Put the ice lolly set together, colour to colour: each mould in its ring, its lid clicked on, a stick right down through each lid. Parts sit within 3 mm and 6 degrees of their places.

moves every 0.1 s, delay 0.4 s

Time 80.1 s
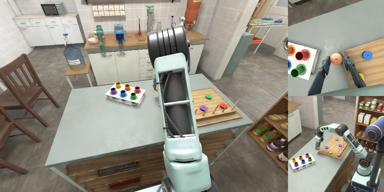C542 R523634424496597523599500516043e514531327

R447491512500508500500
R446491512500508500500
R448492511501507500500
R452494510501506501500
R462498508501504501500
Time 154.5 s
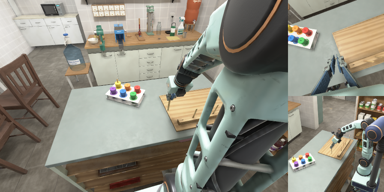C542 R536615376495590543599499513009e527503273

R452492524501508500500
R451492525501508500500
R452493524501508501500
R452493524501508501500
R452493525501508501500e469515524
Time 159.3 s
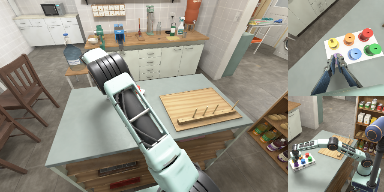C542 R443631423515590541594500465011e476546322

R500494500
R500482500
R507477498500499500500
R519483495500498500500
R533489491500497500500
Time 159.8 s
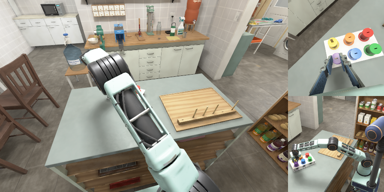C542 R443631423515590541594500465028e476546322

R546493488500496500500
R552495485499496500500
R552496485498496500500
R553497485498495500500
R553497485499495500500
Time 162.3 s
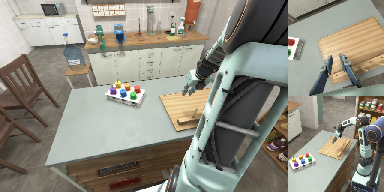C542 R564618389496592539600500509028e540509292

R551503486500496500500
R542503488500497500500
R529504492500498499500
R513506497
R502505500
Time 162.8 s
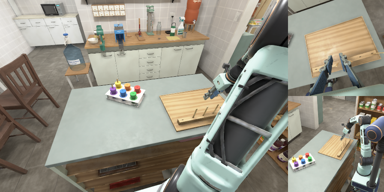C542 R597619380492593537598501520028e553513294

R499503500
hold
R500501500
hold
hold
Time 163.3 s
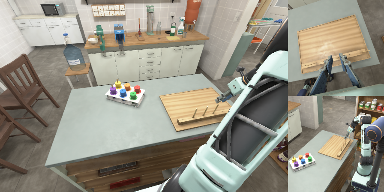C542 R610621377491593537597500523028e561516296

hold
R500507499
R499514498
R500518498
R500517499
R500515500
R499511500
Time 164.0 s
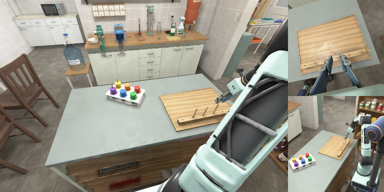C542 R610622377492593537597500523028e561516296

R500505500
hold
hold
R500500500500500500472
hold
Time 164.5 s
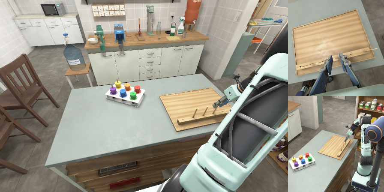C542 R610631376491593537597500523028e564518298

hold
hold
hold
hold
hold
hold
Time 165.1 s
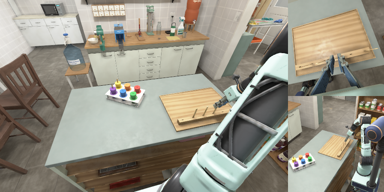C542 R610631376491593537597500523010e564519298

R500487500
R499475500
R493474502
R484481506499501500500
R471485513499503500500
R458488517500505500500
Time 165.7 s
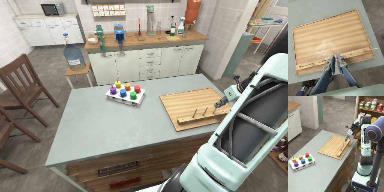C542 R610630376491593537597500523009e563518297

R452491519500505500500
R451491520500505500500
R451492520500505501500
R451492520500506501500
R451493519500506500500
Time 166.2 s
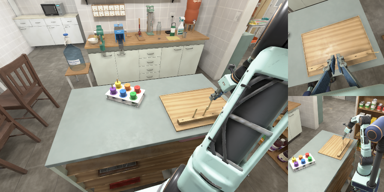C542 R600619380493593536598500520009e553513295

R451493520501506500500
R450494520501506500500
R450494521500506500500
R451493521500507500500
R450494521500507501500
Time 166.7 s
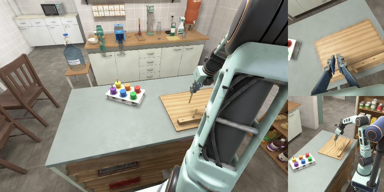C542 R573615391496593537600500509009e540509294

R450494520501507501500
R451495520501506500500
R451494520501506500500
R450495521500507500500
R450495521500507500500
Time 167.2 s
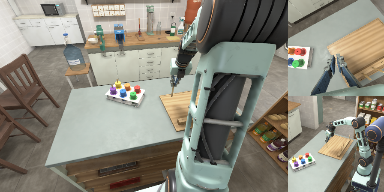C542 R543611403501593537600500496009e530510298

R451495520501506500500
R450495520501506500500
R450495520501506500500
R450496521501506500500
R450496521501506500500
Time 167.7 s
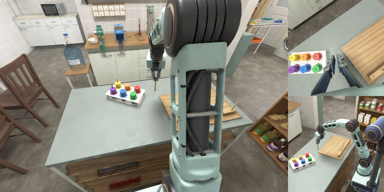C542 R515608414506593536599500483009e519514306

R450496521501505500500
R451497520501505501500
R456499518501504501500
R464501515501503500500
R480505509
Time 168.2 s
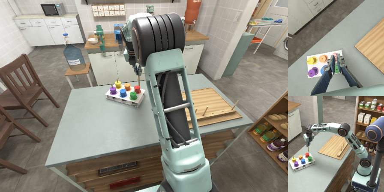C542 R488605425511593536596500472009e504524317

R495508503
R501506500
R500503500500500501500
R499502500
R500502500
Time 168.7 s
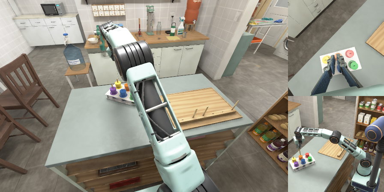C542 R467605433513593535594500465009e492540327

hold
hold
hold
R501504501
R502507501
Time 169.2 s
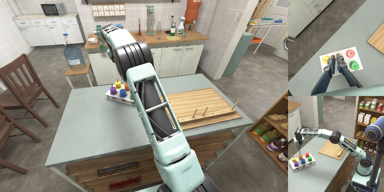C542 R467608433513593535594500465009e492540327

R502509501
R501508501
R500505500
hold
hold
hold
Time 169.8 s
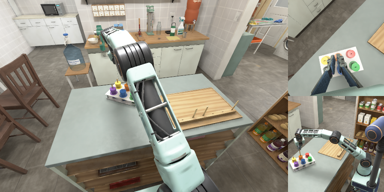C542 R468611434513593535594500465009e492540328

R500507500
R500514500
R500524500
R499529500
R499530500
R500526500
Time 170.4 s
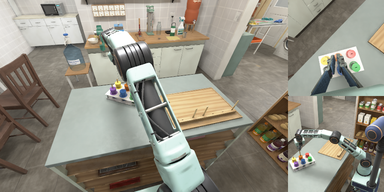C542 R468612434513593536594501465009e492540328

R500519500
R500512500
R500507499
R500503500
R500501500
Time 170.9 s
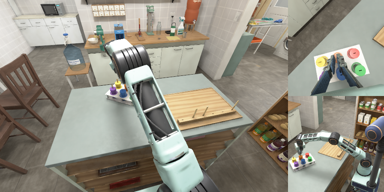C542 R468627434513593535594500465009e491543329

hold
hold
R500501500499500500519
hold
hold
hold
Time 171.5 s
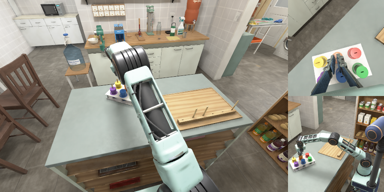C542 R468631434513593536594501465009e490544330

hold
hold
R500493500
R500482500
R506478498
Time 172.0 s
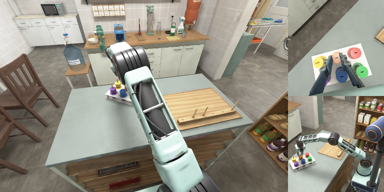C542 R468631434513593535594500465028e490544330

R518484495500498500500e515482494
R533490491499497500500
R545493488498497500500
R550495486498496501500
R552497485498495501500
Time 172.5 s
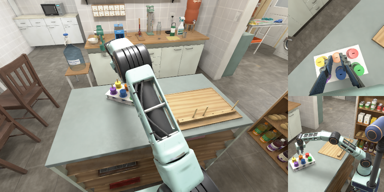C542 R468625434513593535594500465028e491542329

R553497485498495500500
R551498485498495500500
R552498485498495500500
R553498485497495500500
R552498486497495501500
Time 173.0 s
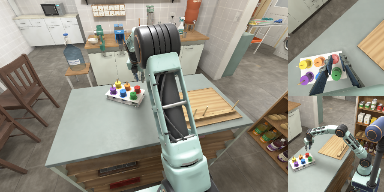C542 R495621426509594534596501473028e506528322

R552499486497495501500
R552498485498495500500
R553499485498495500500
R551499485497495500500
R552499486497495500500
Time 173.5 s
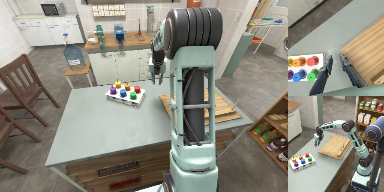C542 R524620418505595531598501483028e522520316

R551499486498494500500
R553499485498494500500
R552499485497495500500
R552500486497495500500
R552500486498494500500
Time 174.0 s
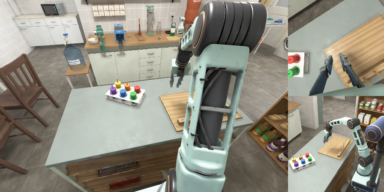C542 R550619411502596528600500492028e536517311

R552499485498495500500
R553500485498495499500
R553501485498495499500
R553500485498495500500
R553500485498495500500
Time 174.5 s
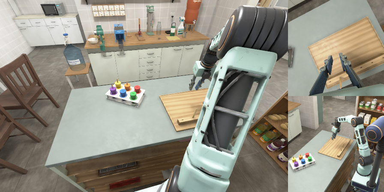C542 R578619403499597525600501503028e549519310

R552500486498495499500
R553501486498495499500
R553501486498496500500
R552502486499496500500
R548502487499496499500
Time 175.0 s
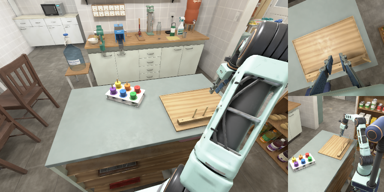C542 R610619394496598520599501514028e563525310

R542503488499497499500
R529505492
R513506497
R502505500500500499500
R499503501
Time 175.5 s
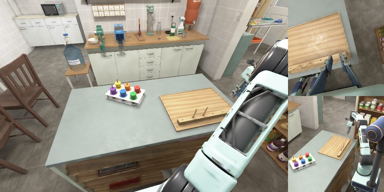C542 R638619386495598517597501522028e578538312

hold
hold
hold
R499511499
R499522498
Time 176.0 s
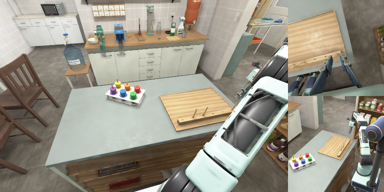C542 R644622385496598517597500523028e583543313

R500523499
R500518500
R499510500
R500503500
hold
R500500500500500500472
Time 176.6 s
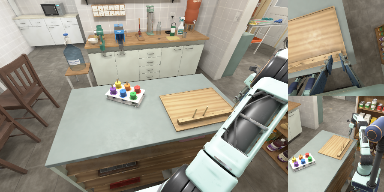C542 R643629384496598517597500523028e583544313

R500500500
hold
hold
hold
hold
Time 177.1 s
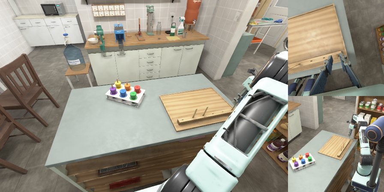C542 R643631384496598517597500523028e584545313

hold
hold
R500488500
R499476500
R493474502
R485481504500501500500
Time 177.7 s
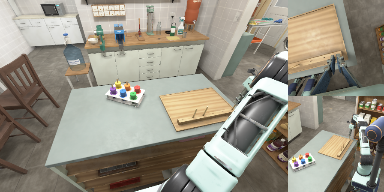C542 R643631384496598517597500523009e584545313

R471486508500503500500
R458488511500504500500
R451490514499504500500
R448491514499505500500
R448492514500505500500
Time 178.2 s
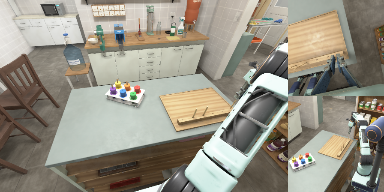C542 R640622385496598517597500522009e580540312

R449492514500505501500e476483496
R450493514500505501500
R450494514500506500500
R448494514500506500500
R449493514500506500500
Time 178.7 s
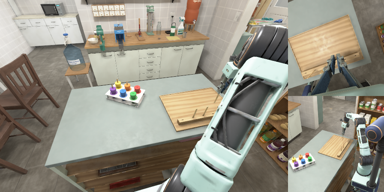C542 R611616393498598517599499513009e565527311

R450494514500506501500
R449494514500506501500
R449494515500506500500
R449495515500506500500
R449495514500505501500
